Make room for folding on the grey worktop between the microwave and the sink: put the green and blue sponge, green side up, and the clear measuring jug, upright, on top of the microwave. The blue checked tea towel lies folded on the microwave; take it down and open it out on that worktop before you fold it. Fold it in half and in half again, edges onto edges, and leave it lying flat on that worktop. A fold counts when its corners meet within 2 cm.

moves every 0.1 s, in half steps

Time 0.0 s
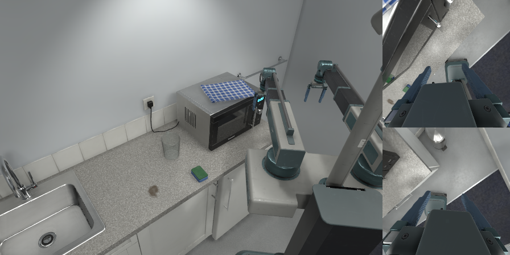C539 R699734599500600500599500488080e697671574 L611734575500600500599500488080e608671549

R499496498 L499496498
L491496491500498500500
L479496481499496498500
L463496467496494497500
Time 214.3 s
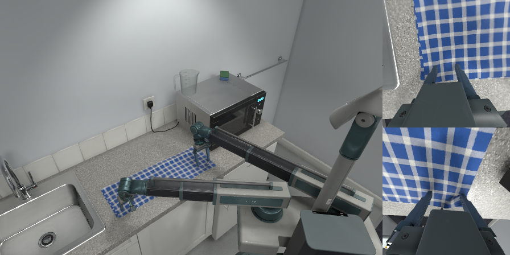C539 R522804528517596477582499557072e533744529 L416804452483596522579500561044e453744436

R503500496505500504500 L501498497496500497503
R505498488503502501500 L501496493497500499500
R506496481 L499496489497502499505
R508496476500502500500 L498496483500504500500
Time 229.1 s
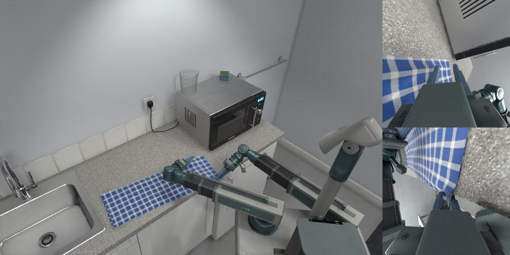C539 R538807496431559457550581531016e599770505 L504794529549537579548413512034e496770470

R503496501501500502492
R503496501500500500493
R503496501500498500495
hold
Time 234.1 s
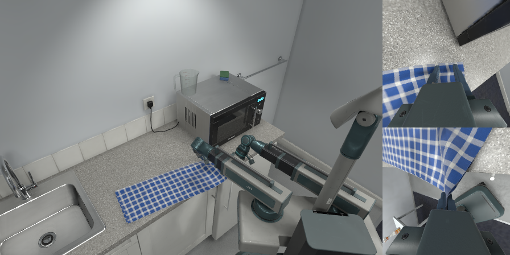C539 R555796495458585469571552547003e600743497 L527797536523586546587461530034e530743489

hold
L502496499
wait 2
L508500503501500506500
L515502508500498513500
L526504511500498522500
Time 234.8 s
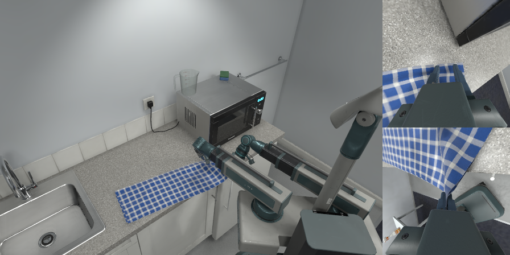C539 R555796495458585469571552547003e600743497 L528797537519587546589464530034e534743490

L531506516499496530500
L537506515498496530500
L543506509493498530500
L543508501486498525500
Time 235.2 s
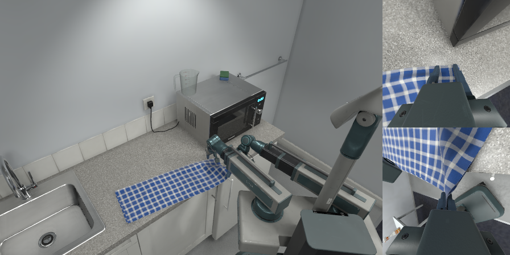C539 R555796495458585469571552547003e600743497 L536799541498590544594486533034e551743492

L543512492479498520500
L533512490478498514500
L519510493480500506500
L507510496482500500500
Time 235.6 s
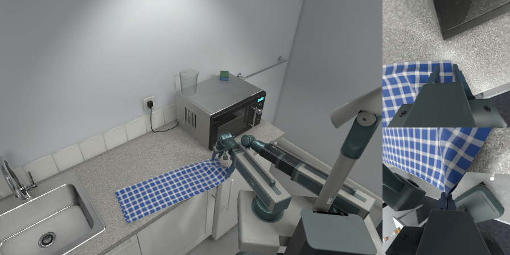C539 R555796495458585469571552547003e600743497 L543802539488595529594501534034e561743498

L504508498481498498500
L503506496484498499500
L503504496486500498500
L503502496490500498500
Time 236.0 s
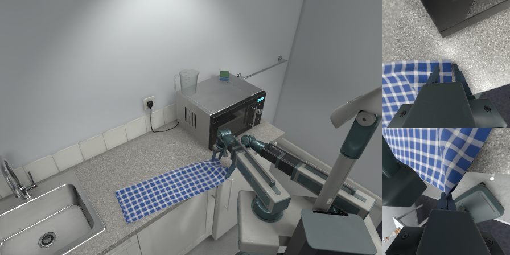C539 R555796495458585469571552547003e600743497 L543804539489598517594505535034e560743505

R502498499 L502500499
L502498499498500501500
hold
hold
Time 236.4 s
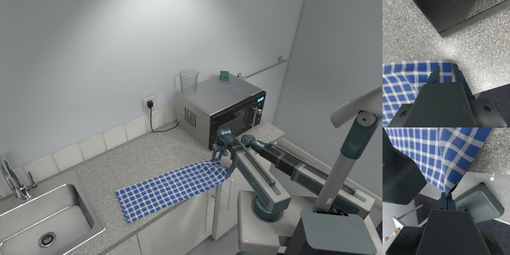C539 R555796495458585469571552547003e600743497 L543804539489598514594505535034e560743507

hold
hold
L501498497
hold
L503498496
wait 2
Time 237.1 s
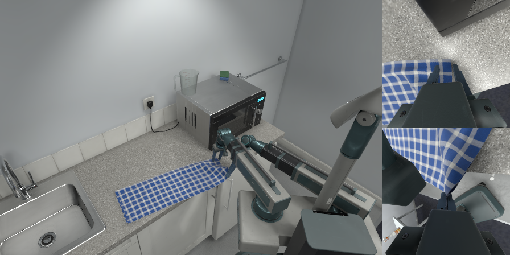C539 R555796495458585469571552547003e600743497 L543804539489598514594505535034e560743506

L502496499505500502500
L503494501513500503500
L506490499515500503500
L509490500515502503500
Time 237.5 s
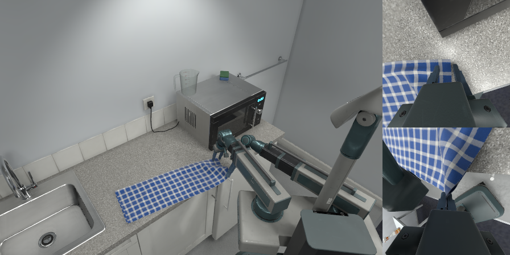C539 R555796495458585469571552547003e600743497 L544804539487597521594504535034e561743502

L513494503505502502500
L513500503496500500500
L508506503489498497500
L502506499483500493500
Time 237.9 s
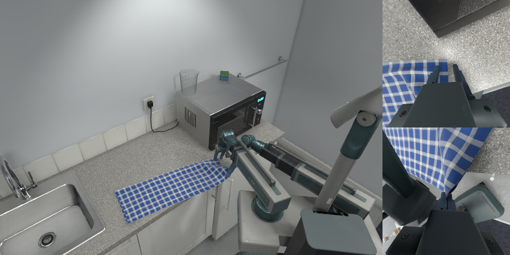C539 R555796495458585469571552547003e600743497 L546804540488597520594504535034e563743504

L501506497483500493500
L502502499487500496500
L502500499
L501498497497500499500
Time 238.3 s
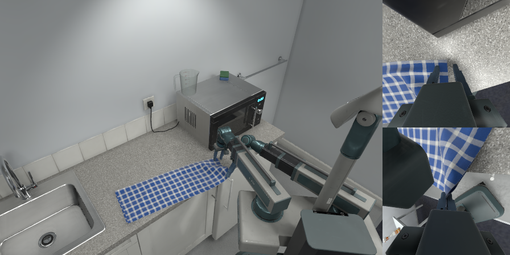C539 R555796495458585469571552547003e600743497 L546805540492599510594504534034e560743510

hold
L502498499
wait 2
L502498499500500500494
L502498499500498500486
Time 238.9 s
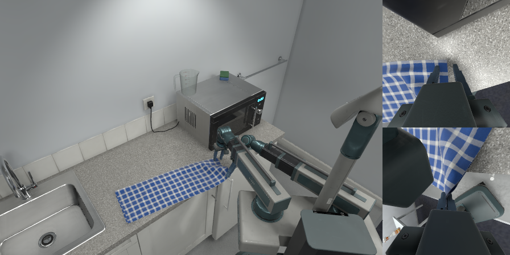C539 R555796495458585469571552547003e600743497 L546805540492599509594505535034e560743510

hold
L502498499502498499478
hold
L502498499502498499493
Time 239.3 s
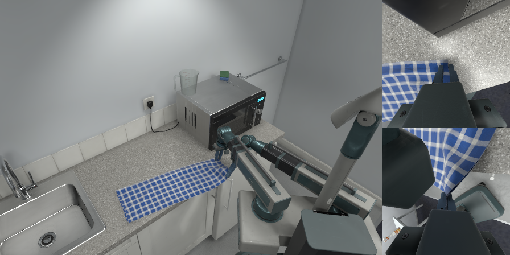C539 R555796495458585469571552547003e600743497 L546805540492599510593504536008e560743510

hold
L499500498
L499500498500498500500
hold
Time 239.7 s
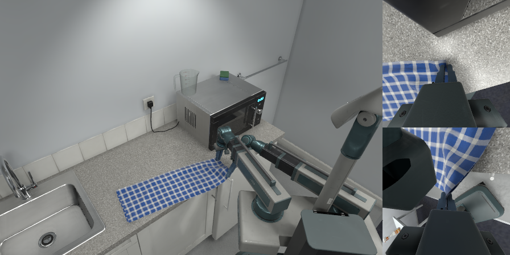C539 R555796495458585469571552547003e600743497 L546805540492599510593504537007e560743510

L499500498500498500500
L499500498502496499500
hold
L499500498502498499500
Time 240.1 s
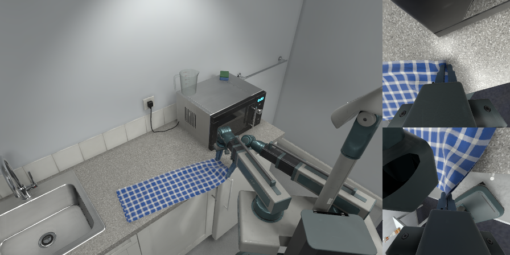C539 R555796495458585469571552547003e600743497 L546805540492599510592503538007e560743510

L497498499507498496500
L496496500515496490500
L494494501521496485500
L494490501524496481500
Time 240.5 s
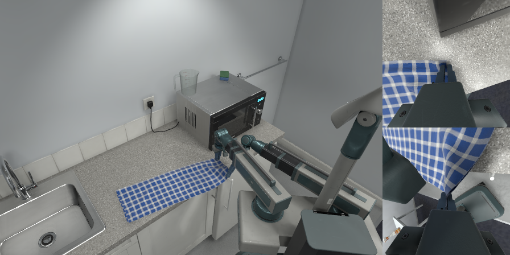C539 R555796495458585469571552547003e600743497 L545804540500598521591491540006e557743505

L494484501524496481490
L494480501525496483500
L494476501527496482500
L496472500524498481500
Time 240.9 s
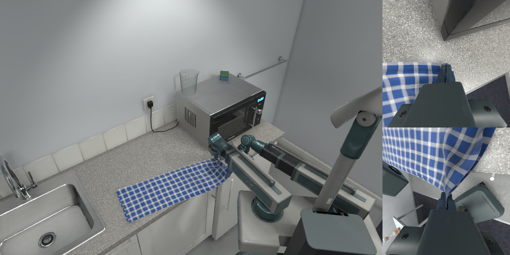C539 R555796495458585469571552547003e600743497 L543800540513591539587471539002e550743496

L496474500521498485500
L498478501516498487500
L502486499510500493500
hold
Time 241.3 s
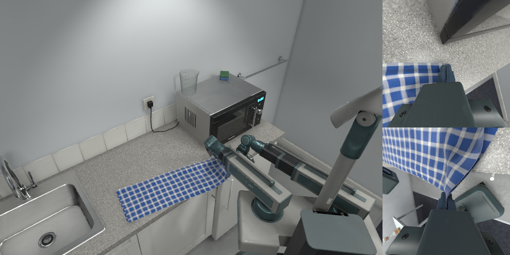C539 R555796495458585469571552547003e600743497 L543797540519586548584461537002e546743490

hold
hold
R503492501497500504500 L497492499504498495500
R504486503496498509500 L494486501507498492500
R503478505491498513500 L488478504512500485500
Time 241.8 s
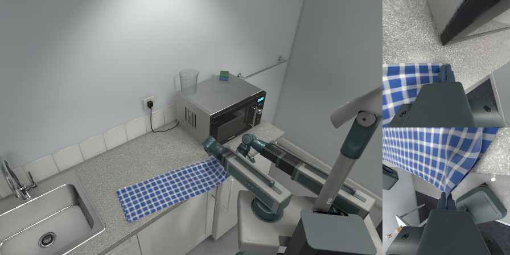C539 R555795496455583467569555546003e601743498 L542795541521584550583457536002e544743489

R504470507487500518500 L485468505517500480500
R505460509485500523500 L480460506519500477500
R504454512486498525500 L479452506520500474500
R499450516484498526500 L475448513519500472500
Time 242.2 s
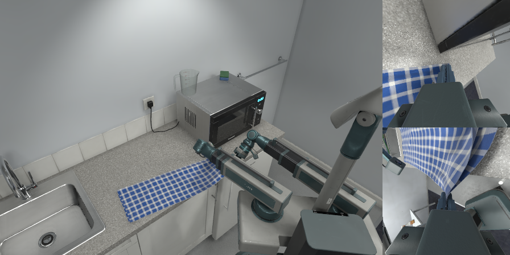C539 R556786499442569457557572539003e608743505 L536786542537569562572437528002e533743486

R496446522481498525500 L469444518519500472500
R489444531481498525500 L464442525519500470500
R482442539484496526500 L459440530518502469500
R476440546484496526500 L456438533516504469500
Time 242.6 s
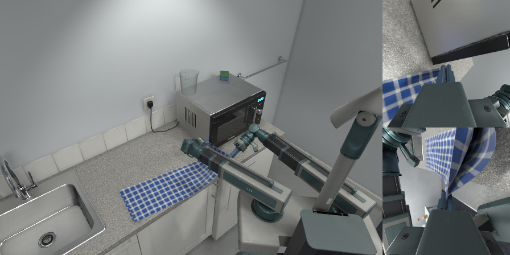C539 R553776505432553449543585531003e610743516 L529776547549553569558421519002e518743488

R474436549482498527500 L454436537516504469500
R473432552482498527500 L454434542516502469500
R471432553482498527500 L454432546516504469500
R467432555481498525500 L455430548516504469500
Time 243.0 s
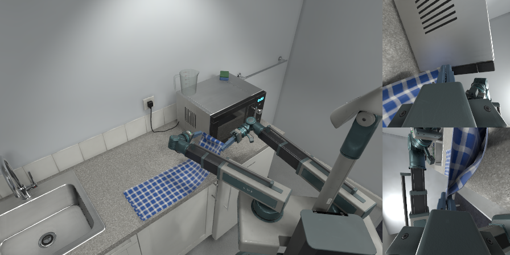C539 R545761518425529441523596518003e607743532 L517761558562529573536407506001e500743496

R465430554481498525500 L457430551516504469500
R466432551483500524500 L460432550515504472500
R470438547484502522500 L466438544514504475500
R480452535488502515500 L474450533511504481500
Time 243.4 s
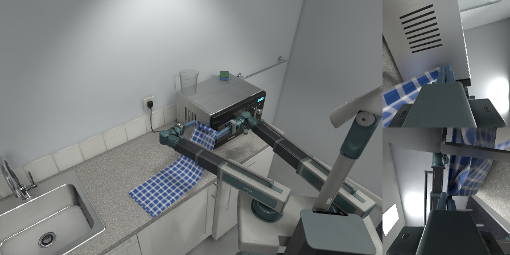C539 R537749530422509438507600505003e601743546 L508749569569508572517401496001e487743507

R487466522492500511500 L484464522507502487500
R495480507496500506500 L493480508504500494500
R499490498
hold
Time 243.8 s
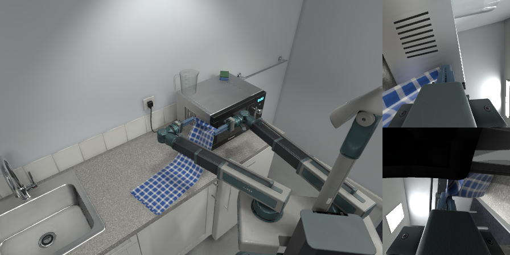C539 R536746532422504438503600502003e599743549 L506746571569504572512401493001e483743510

R503496496
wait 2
L502494499
R500496496 L498494496
R490496489 L490494489
R477496482 L480496479
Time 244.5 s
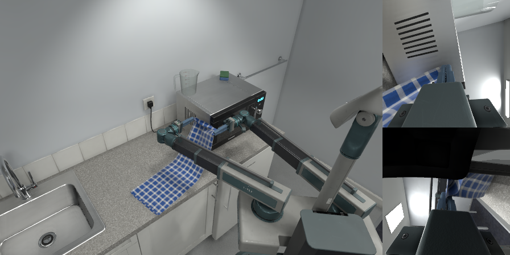C539 R535746531421504438503600502003e598743549 L505746570569504572512401493001e482743510

R467496474 L468496469
R461494473 L465494466
R467494474 L471494470
R477496482 L483494480
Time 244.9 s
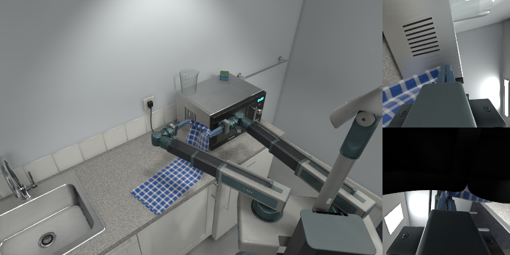C539 R527746526422504438503600502003e591743544 L498746564569504572512401493001e476743504

R491496491 L492494488
L500496496
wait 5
R501494497
hold
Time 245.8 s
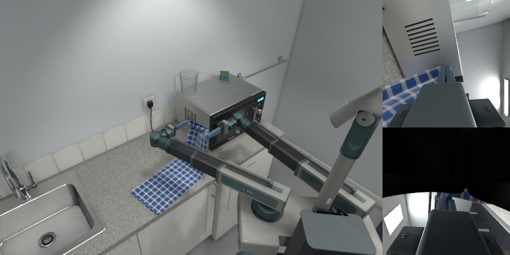C539 R525746525421504438503600502003e590743543 L497746562569504572512401493001e475743503

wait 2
L501494497
R503490496 L501490497
R503482496e500486500 L501482497e498486501
R503472496e500476500 L503470496e498476501
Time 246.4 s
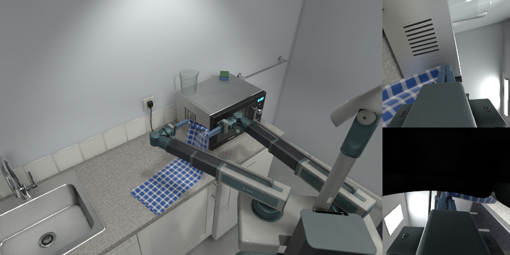C539 R525744525421504438503600502003e590741543 L497744562569504572513401493001e475741504

R504462498e498466501 L504460498e498466501
R502452499e498460501 L504450498e498460501
R501442497e498456501 L501442497e498456501
R501438497e498456501 L501438497e498456501
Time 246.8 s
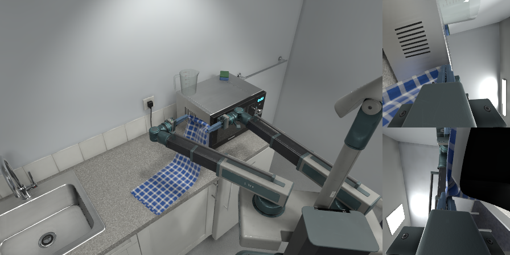C539 R525735525421503438503600502003e590733543 L497735562569503572512401493001e475733503

R503440496500500500500e500456500 L501442497e498456501
R504446498e500458500 L504448498e498458501
R504448498e498458501 L504446498e498458501
R501448497e498458501 L503446496e498458501
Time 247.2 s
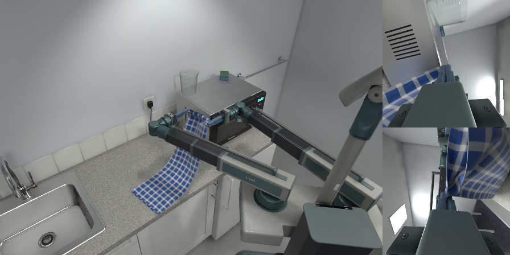C539 R525723525421502438502600501003e590723543 L497723563569502572511401492001e475723504

R501448497e497456499 L501446497e498456501
R503446496e498456501 L501444497e498456501
R504448498e500458500 L504446498e498458501
R504450498e498456501 L504448498e498456501
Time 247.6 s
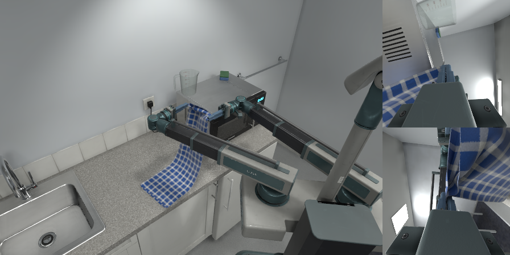C539 R525714525421502438502600501003e590713543 L497714562569502572511401492001e475713503

R501450497e498458501 L503448496e498458501
R501448497e497458499 L501448497e498458501
R503448496e498458501 L501446497e498458501
R503446496e500458500 L503446496e498458501
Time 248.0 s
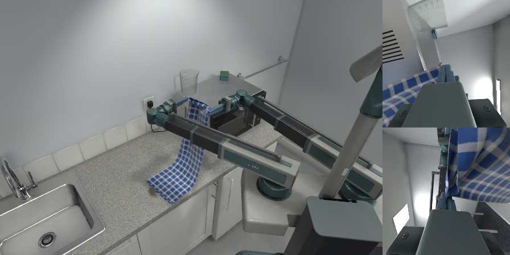C539 R525705525421502438502600501003e590703543 L497705563569502572511401492001e475703503

R503448496e498458501 L503446496e498458501
R502452499e498456501 L504452498e498456501
R502462499e498458501 L502460499e498458501
R503474496e498472501 L503472496e498472501
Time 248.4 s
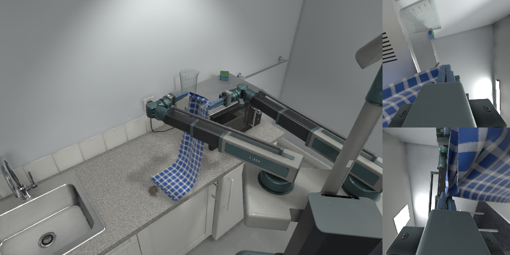C539 R525695525421504438503600502003e590693543 L497695563569504572512401493001e475693504

R503486496e499490498 L503486496e498490501
hold
hold
hold
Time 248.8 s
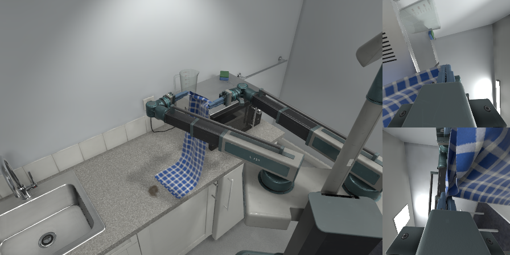C539 R525694525421504438503600502003e590692543 L497694563569504572512401493001e475692503

hold
hold
hold
hold
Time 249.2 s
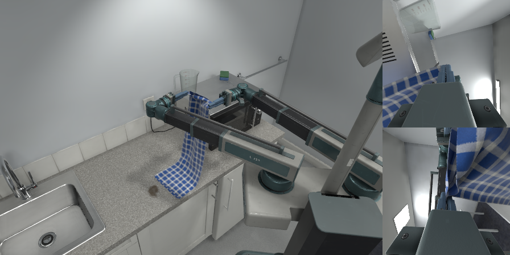C539 R525694525421504438503600502003e590692543 L497694562569504572512401493001e475692503

hold
hold
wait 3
R512496485500498500500 L509494482
R523496470 L515494463499500498500
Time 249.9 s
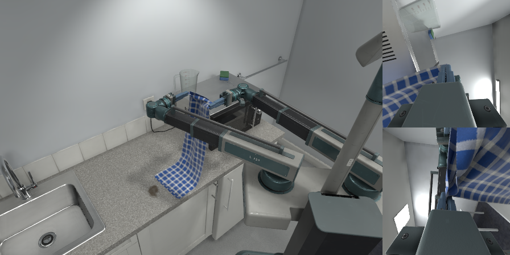C539 R527694523422504438503600502003e590692543 L498695560569504572512401493001e476692502

R534494456500496500500 L521494444495500496500
R541494448500494500500 L525494435495500496500
R536496452501494502500 L525494443496500497500
R527496464501494502500 L517494458498500496500
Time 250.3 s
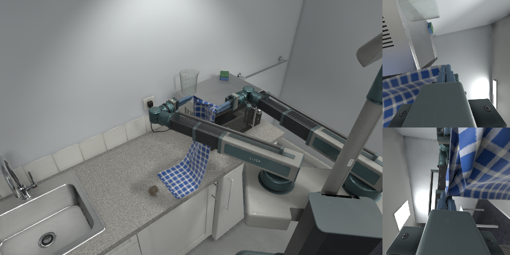C539 R534694514424504435503600503003e596692535 L502694548569503572509400496001e481692492

R515496481 L509496478
hold
hold
hold
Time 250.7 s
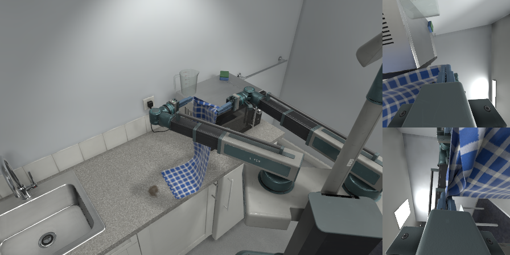C539 R535694512425504434503600502003e597692533 L503694547569503572509400497001e482692489

hold
hold
L503496496
hold
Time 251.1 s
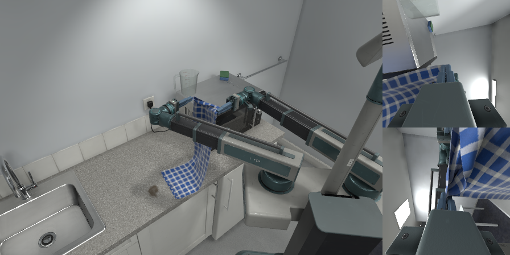C539 R535694512425504434503600502003e597692533 L503694547569503572509400497001e482692489

hold
hold
hold
R501500497 L504498498
R501508497 L504506498
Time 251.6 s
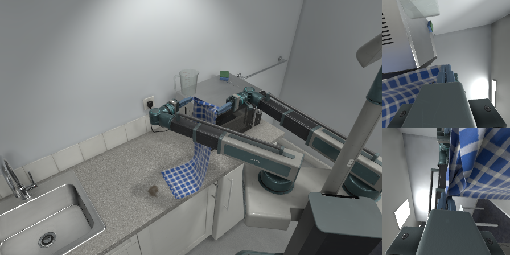C539 R535695512425504434503600502003e597692533 L503694547569503572508400496001e482692489

R504516498e500520500 L503516496e498520501
R504526498e500528500 L501526497e498528501
R504536498e500538500 L502536499e498538501
R501544497e499544498 L504544498e498544501
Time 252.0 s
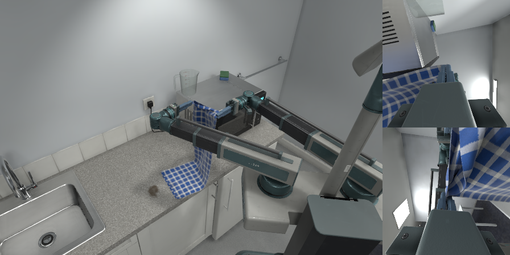C539 R535702513425504434503600503003e597698533 L503702547569503572509400497001e482698489

R501552497e499544498 L503550496e498544501
R503552496e499544498 L503552496e498544501
R504550498e500542500 L502548499e498542501
R504544498e500542500 L502544499e498542501
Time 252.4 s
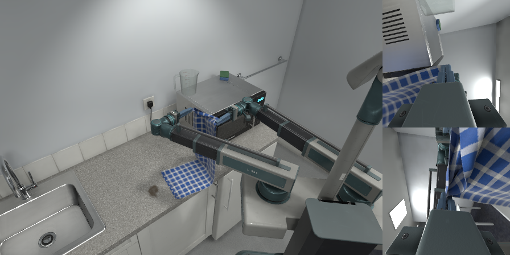C539 R535712512425506434504600504003e597708533 L503712547569505572510400498001e482708489

R502546499e500542500 L503546496e498542501
R501546497e499542498 L503546496e498542501
R503544496e499542498 L502544499e498542501
R503544496e501542497 L502542499e498542501
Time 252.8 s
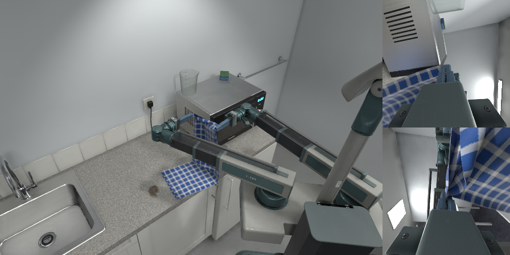C539 R535723512425505434504600504003e597718533 L503723547569505572510401498001e482718489

R504544498e500542500 L503542496e498542501
R502546499e500542500 L503546496e498542501
R502544499e500542500 L502544499e498542501
R501546497e499544498 L502544499e498544501
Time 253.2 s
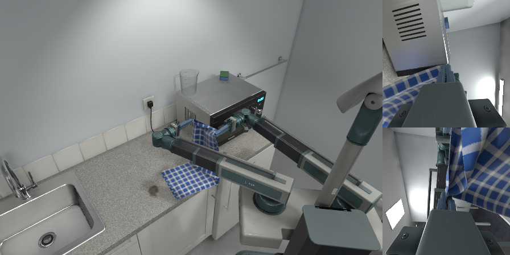C539 R535733513425505434504600504003e597728534 L503733547569505572510400498001e482728489

R503544496e499544498 L501542497e498544501
R503544496e499544498 L503544496e498544501
R502546499e500544500 L504546498e498544501
R502544499e500544500 L502544499e498544501
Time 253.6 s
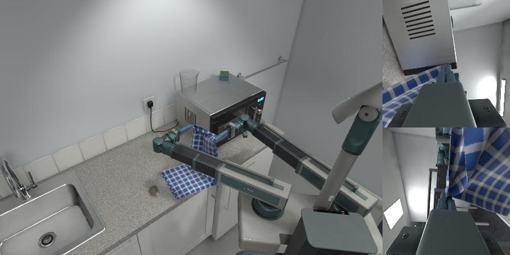C539 R535743512425506434504600504003e597738533 L503743547569505572510400498001e482738489

R502542499e500544500 L502542499e498544501
R503540496e502544499 L503538496e498544501
R503532496e502542499 L503530496e498542501
R502520499e500528500 L501520497502500499500e498528501
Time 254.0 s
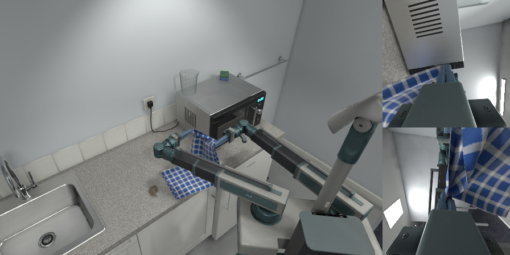C539 R535752512425504434503600503003e597748533 L503752547569503572508400496001e482748489

R502508499e500512500 L502510499e498512501
hold
hold
hold
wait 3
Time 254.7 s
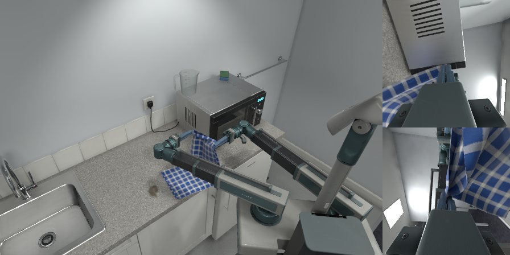C539 R535753512425504434503600502003e597750533 L503753547569504572509400496001e482750489

R503486501497502504500 L504482503505500497500
R503472505493504508500 L507464510512500492500
R505456511488504515500 L513446516518500486500
R505442515483504520500 L515432521525500483500
